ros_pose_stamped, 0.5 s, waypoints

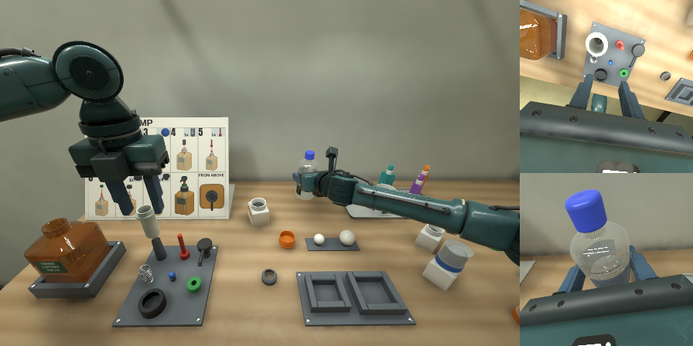R 688 -211 120, 93 12 -34, 13 -99 0, 63. L 411 170 240, 0 0 -100, -1 -100 0, 42. Base. Head -5 30. Camera 119 -8 464, 86 -8 -50, -9 -100 0
right_pose: {position: {x: 0.6884, y: -0.2114, z: 0.1200}, orientation: {x: -0.818, y: -0.054, z: -0.571, w: 0.036}}
right_gripper: {position: 0.0631}
left_pose: {position: {x: 0.4113, y: 0.1701, z: 0.2397}, orientation: {x: 1.000, y: -0.006, z: 0.001, w: 0.000}}
left_gripper: {position: 0.0421}
base: {forward: 0.0000, left: 0.0000, turn_left: 0.000}
head: {pan: -0.087, tilt: 0.523}

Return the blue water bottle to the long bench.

right_pose: {position: {x: 0.6884, y: -0.2114, z: 0.1188}, orientation: {x: -0.818, y: -0.055, z: -0.572, w: 0.036}}
right_gripper: {position: 0.1046}
left_pose: {position: {x: 0.4114, y: 0.1699, z: 0.2396}, orientation: {x: 1.000, y: -0.006, z: 0.001, w: 0.000}}
base: {forward: -0.0002, left: 0.0002, turn_left: 0.000}
